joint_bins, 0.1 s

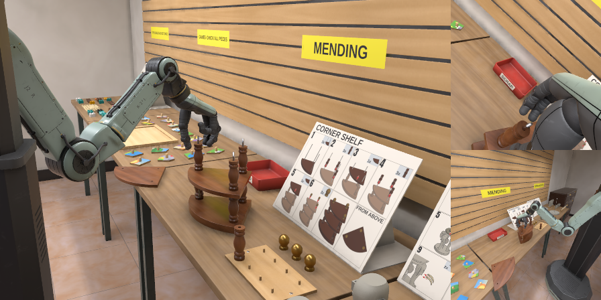R joints 52 21 107 -8 -92 10, 439 -478 211, 0 0 -100, 42 -91 0, 49, tips 19 22 149, 31 90 150, 8 91 150, -13 48 79. Torso joints 668. Base. Camera -853 -311 576, 94 -18 -29, -19 -98 0

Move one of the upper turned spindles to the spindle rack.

128 128 128 128 128 128 108 128 128 128 128 128 128 128 128 128 128 128 128 128 128 128 128
